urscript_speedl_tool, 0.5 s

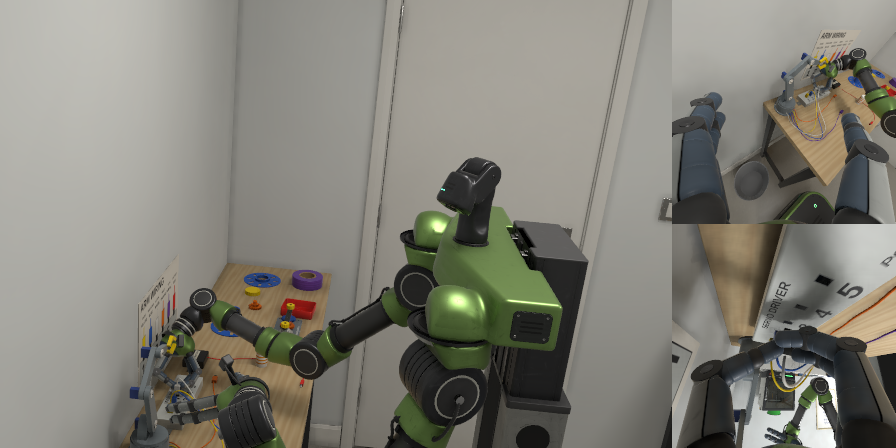R -323 992 1621, 12 77 -62, 93 13 35, 0, tips 0 -9 129, 12 0 127, -12 14 132. L -177 731 1183, -63 39 67, 67 -14 72, 126, tips 0 75 145, 12 -74 147, -12 -74 147. Base. Camera 1046, 3 30 95, 100 -9 0

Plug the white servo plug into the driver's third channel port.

speedl(in_tool([0.010, 0.001, 0.005, 0.01, 0.08, -0.08]), a=5) # right
rq_move(255) # right
set_thumb([0.000, 0.000, 0.000]) # right
set_index([0.000, 0.000, 0.000]) # right
set_middle([0.000, 0.000, 0.000]) # right
speedl(in_tool([0.000, 0.000, 0.000, 0.00, 0.00, 0.00]), a=5) # left
rq_move(0) # left
set_thumb([0.000, 0.000, 0.000]) # left
set_index([0.000, 0.000, 0.000]) # left
set_middle([0.000, 0.000, 0.000]) # left
set_base([0.000, 0.000, 0.000])
